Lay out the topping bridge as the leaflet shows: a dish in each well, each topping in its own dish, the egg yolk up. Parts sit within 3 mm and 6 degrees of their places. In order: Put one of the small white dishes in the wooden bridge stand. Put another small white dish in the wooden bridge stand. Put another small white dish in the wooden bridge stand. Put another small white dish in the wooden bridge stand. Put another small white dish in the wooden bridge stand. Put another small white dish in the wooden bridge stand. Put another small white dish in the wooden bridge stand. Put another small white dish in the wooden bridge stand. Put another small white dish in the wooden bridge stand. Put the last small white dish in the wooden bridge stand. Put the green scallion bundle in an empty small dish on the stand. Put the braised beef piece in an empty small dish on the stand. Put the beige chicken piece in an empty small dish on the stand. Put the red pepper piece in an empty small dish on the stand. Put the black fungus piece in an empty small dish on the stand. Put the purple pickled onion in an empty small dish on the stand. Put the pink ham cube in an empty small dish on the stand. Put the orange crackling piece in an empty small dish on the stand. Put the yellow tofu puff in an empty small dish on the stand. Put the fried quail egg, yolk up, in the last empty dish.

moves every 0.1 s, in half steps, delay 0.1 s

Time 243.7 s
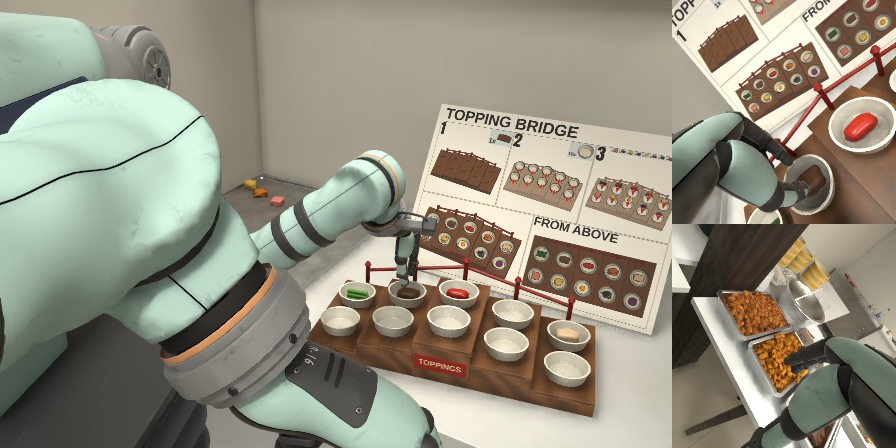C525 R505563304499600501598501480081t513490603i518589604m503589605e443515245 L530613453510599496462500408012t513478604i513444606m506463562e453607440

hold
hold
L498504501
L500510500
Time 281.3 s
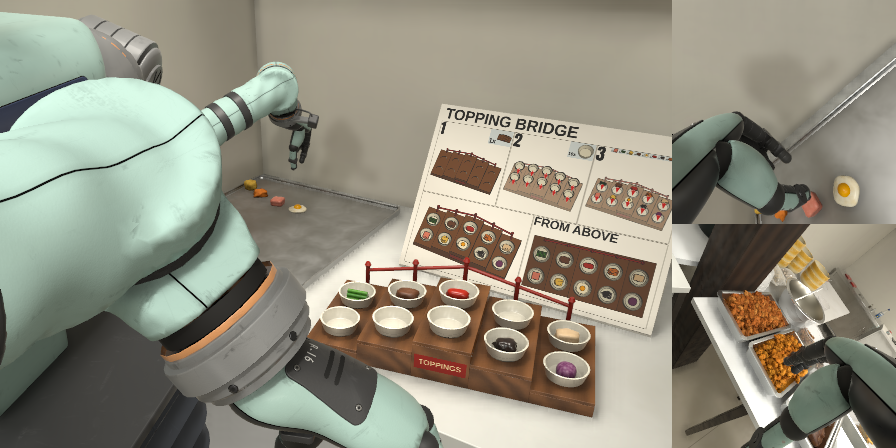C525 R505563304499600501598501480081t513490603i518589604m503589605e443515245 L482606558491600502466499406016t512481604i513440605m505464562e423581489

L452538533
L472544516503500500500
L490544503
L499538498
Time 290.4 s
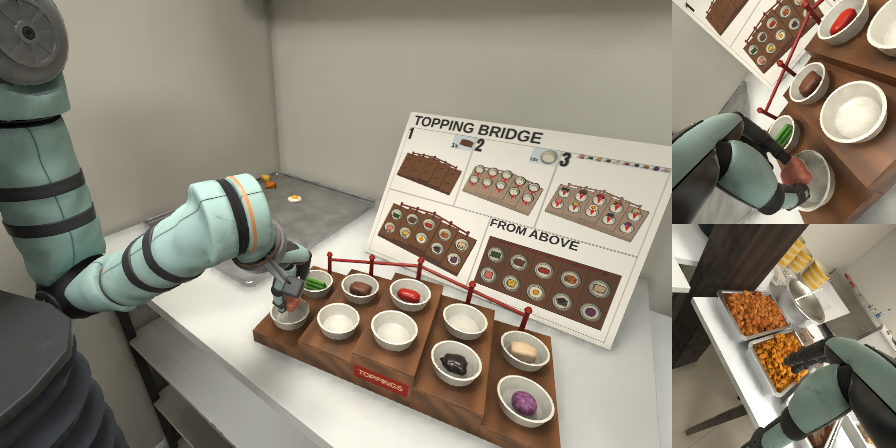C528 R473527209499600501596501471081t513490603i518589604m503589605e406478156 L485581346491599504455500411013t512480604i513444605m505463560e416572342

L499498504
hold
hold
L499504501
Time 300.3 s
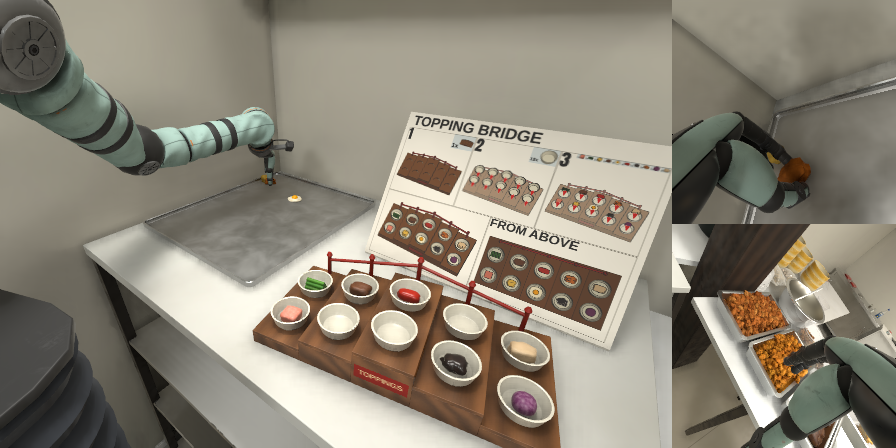C528 R473527209499600501596501471081t513490603i518589604m503589605e406479156 L455589484500600500511500401012t513478604i513445605m505463560e411544402

L499474499
L499480499
L499488499
hold
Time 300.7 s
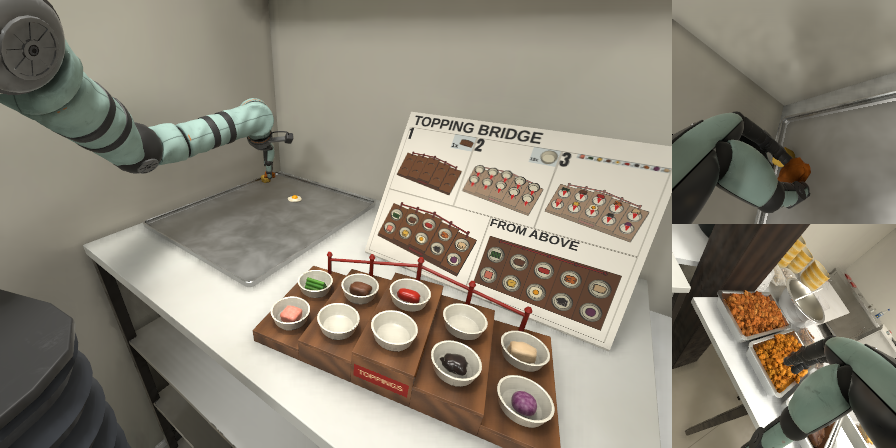C528 R473527209499600501596501471081t513490603i518589604m503589605e406479156 L454584484500600500511500401012t513478604i513445605m505463560e410543403

hold
L500490497
L503482494500502500500
L513472484500510500500
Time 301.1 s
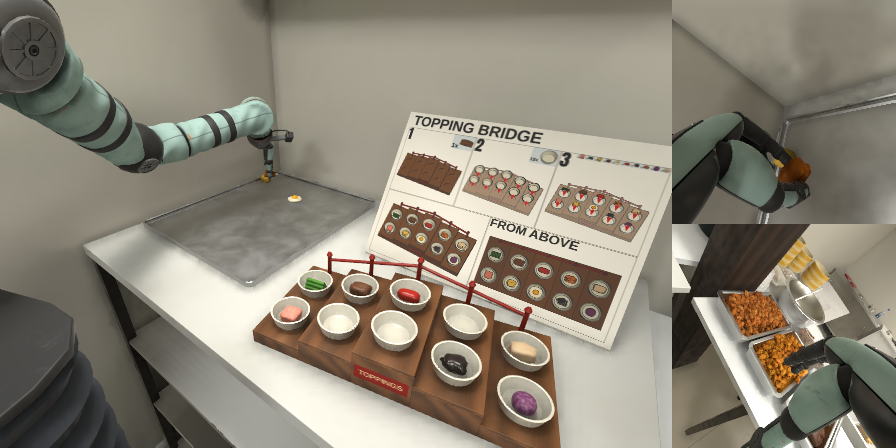C528 R473527210499600501596501471081t513490603i518589604m503589605e406479156 L455583484500600500511500401012t513478604i513445605m505463560e410543403

L525466471500518500500
L538460459500526500500e487500496
L545458449500532500500
L545460446499534501500
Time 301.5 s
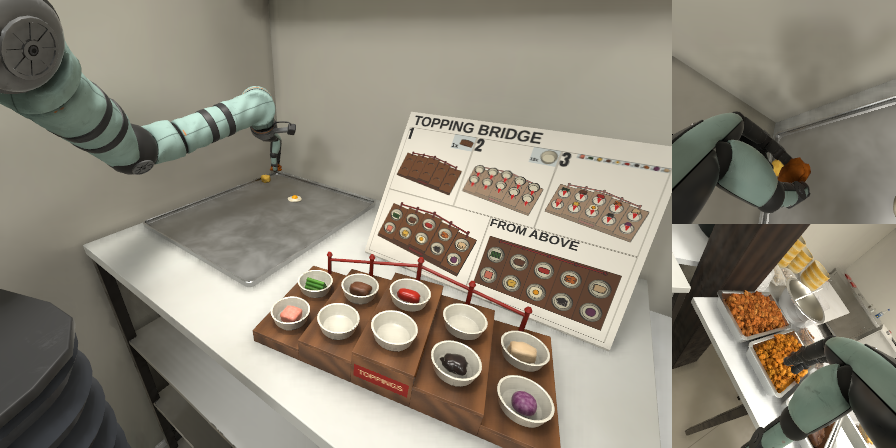C528 R473526209499600501596501471081t513490603i518589604m503589605e406479156 L462576477500600500495500400012t513478604i513445605m505463560e408543402

L546464444499534501500
L546466444500534500500
L543468444499536499500
L540470444497536500500
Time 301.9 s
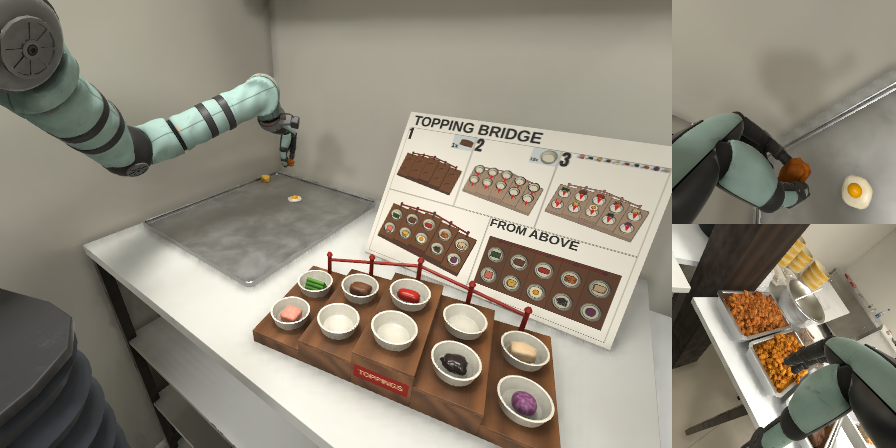C528 R473527209499600501596501471081t513490603i518589604m503589605e406478156 L472569465499600501469501405012t513478604i513445605m505463560e406544401

L538472447499536501500
L536472449500536500500
L536474449500536500500
L536478449500536500500
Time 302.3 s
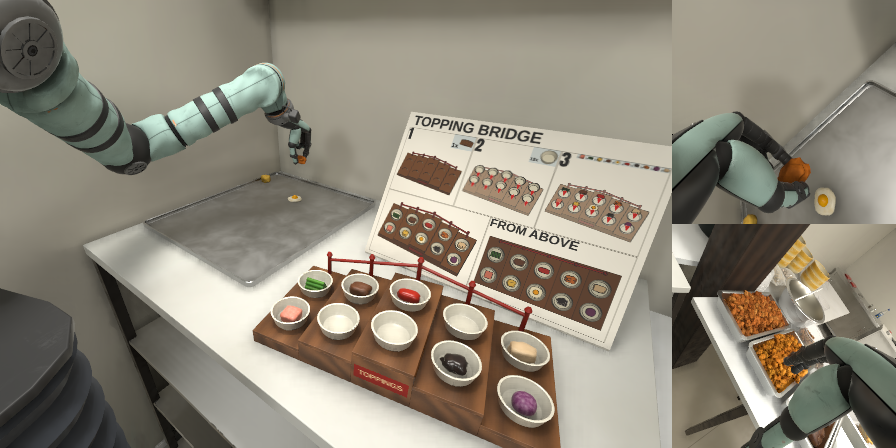C528 R473527209499600501596501471081t513490603i518589604m503589605e406478156 L481563453499600501444500417012t513478604i513445605m505463560e406543402

L535480450497534500500
L533482449497534500500
L532482447500536500500
L529484450500536500500
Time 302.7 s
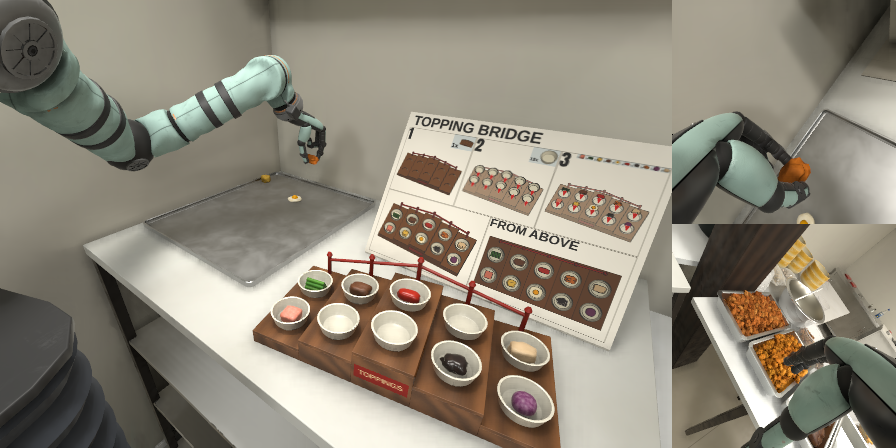C528 R473527209499600501596501471081t513490603i518589604m503589605e406478156 L489559442498600502424500435012t513478604i513445605m505463560e407542403

L528486452499536499500
L528488452499536499500
L528490452500534500500
L526492453500534500500
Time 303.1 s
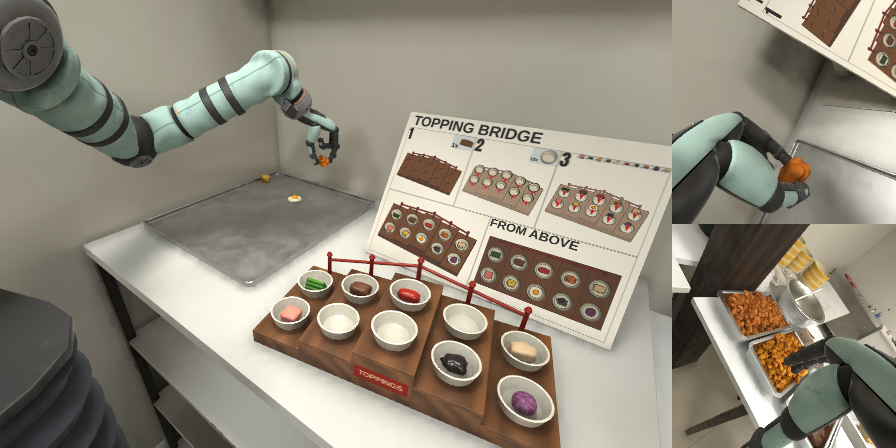C528 R473527209499600501596501471081t513490603i518589604m503589605e406478156 L496557431499600502409500458012t513478604i513445605m505463560e409540404

L526492453500536500500
L525494452500536500500
L524496453499534499500
L522498455499534499500
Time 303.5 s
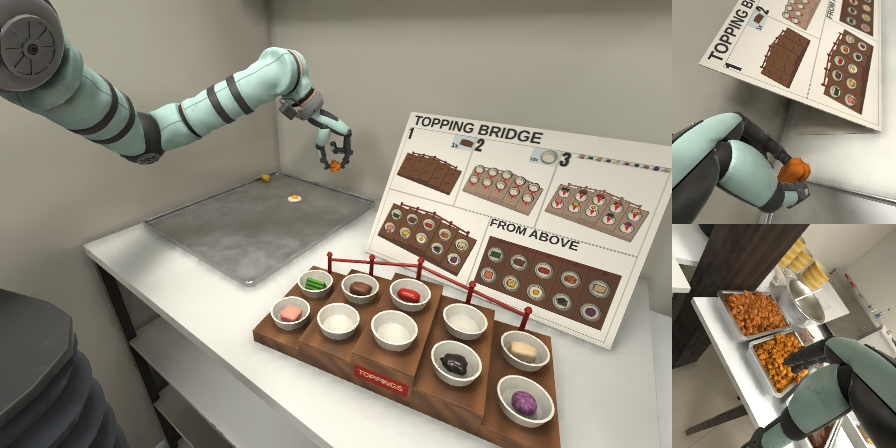C528 R473527209499600501596501471081t513490603i518589604m503589605e406478156 L502556421499600503401500484012t513478604i513445605m505463560e412539406

L524496456500534500500e525504500
L524496456500534500500
L522496455500534500500
L521496456500534500500
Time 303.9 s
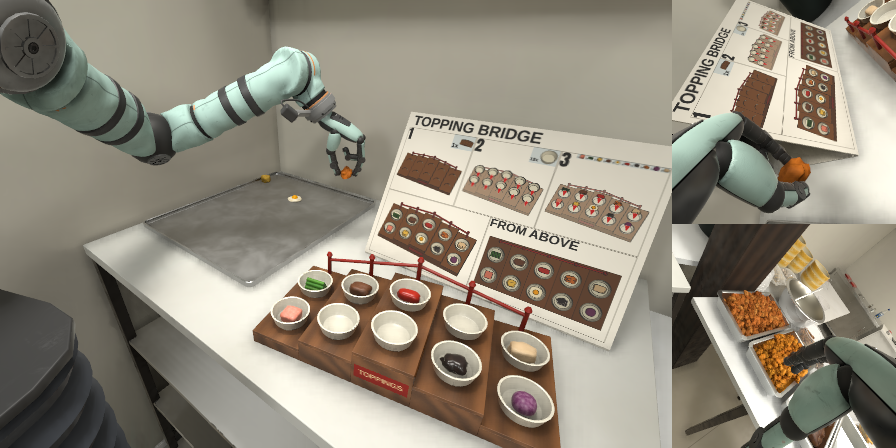C528 R473527209499600501596501471081t513490603i518589604m503589605e406479156 L508557411500600504401500511012t513478604i513445605m505463560e417539406

L521496456499536499500
L521496456499536499500
L519496457500534500500
L519496457500534500500
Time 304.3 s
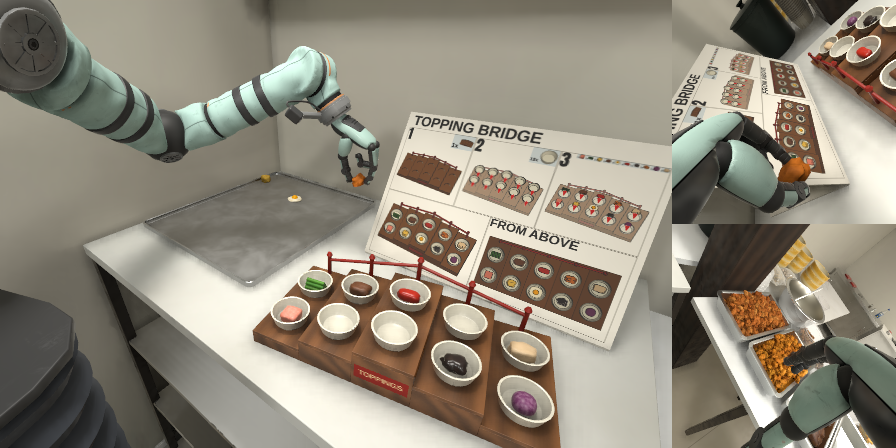C528 R473527209499600501596501471081t513490603i518589604m503589605e406479156 L513557401501600504407500537012t513478604i513445605m505463560e423538406

L521498456500534500500e538502493
L524496456500534497500
L522494457500534497500
L521496456500534500500
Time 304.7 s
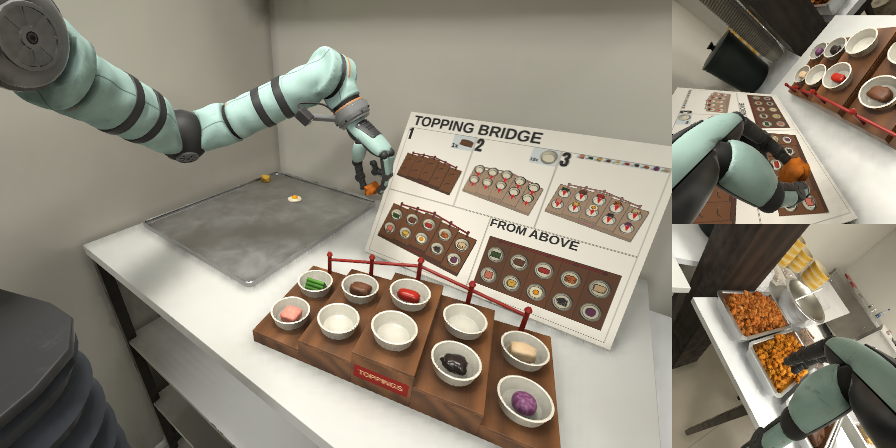C528 R473527209499600501596501471081t513490603i518589604m503589605e406479156 L519557391503600504420500561012t513478604i513445605m505463560e432538405

L521498456500534500500
L521498456499534499500
L521498456499536499500
L521500456501536499500
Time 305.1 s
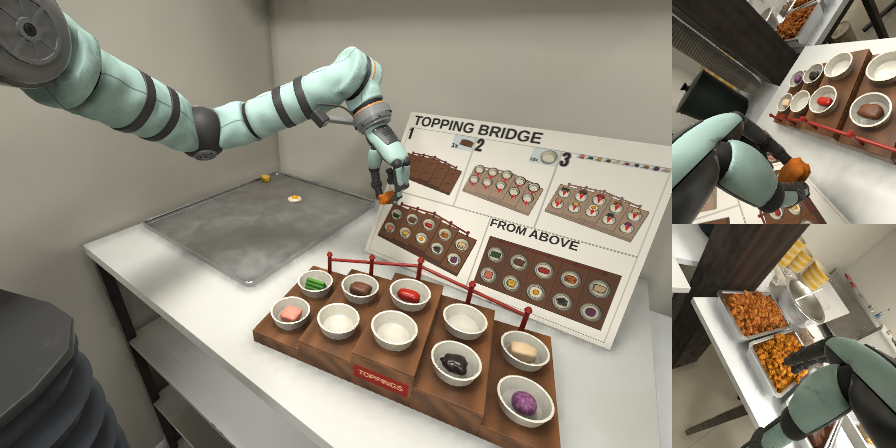C528 R473527209499600501596501471081t513490603i518589604m503589605e406479156 L524557381504600503440500580012t513478604i513445605m505463560e441536404

L521502456501534499500
L521502453499534499500e546504473
L521504453499534499500
L521506453501534499500
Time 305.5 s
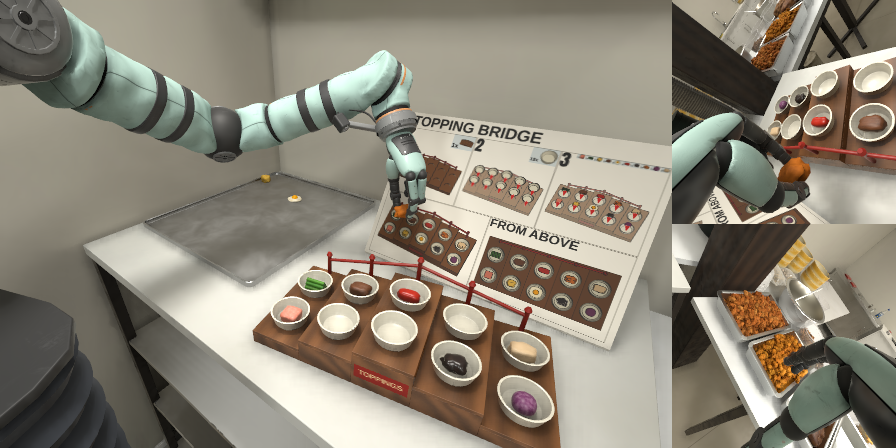C528 R473527209499600501596501471081t513490603i518589604m503589605e406478156 L530558371505600502463500593012t513478604i513445605m505463560e451536399

L521508453501534499500
L519510452499534499500
L521512450499534499500
L521512450501534499500
